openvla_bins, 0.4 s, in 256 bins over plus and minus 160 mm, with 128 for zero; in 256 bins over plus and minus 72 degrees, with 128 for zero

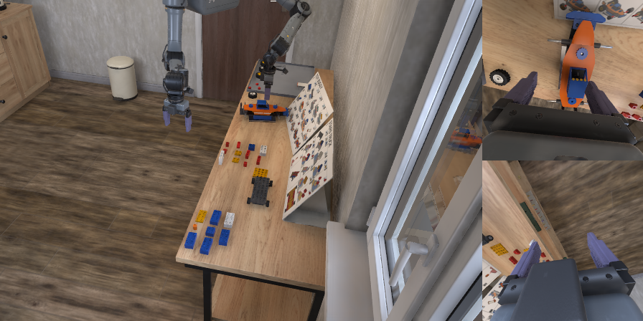R -274 -154 1639, -5 79 62, -92 -28 29, 94. L 144 -373 2095, -4 79 61, -8 61 -79, 94. Base. Camera 1885, 5 -79 -61

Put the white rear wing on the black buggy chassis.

128 128 128 128 128 128 255 176 94 184 127 154 149 255 128 128 128
